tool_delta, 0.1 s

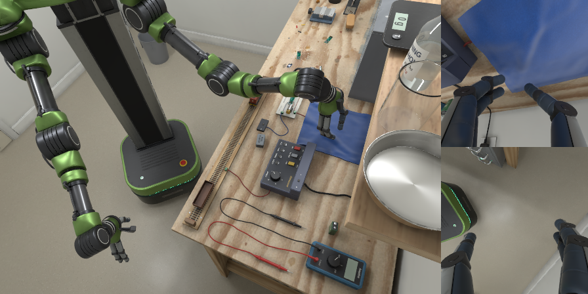R -472 1023 299, 0 100 0, 8 0 -100, 126, tips 0 -75 146, 12 74 147, -12 74 147. L 303 802 578, 25 92 -29, 79 -2 61, 32, tips 0 25 146, 12 -24 147, -12 -24 147. Camera 1741, -9 83 55, 99 11 0

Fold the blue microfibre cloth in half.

R500500500 L514498492503507519499t500500500i500500499m500500500
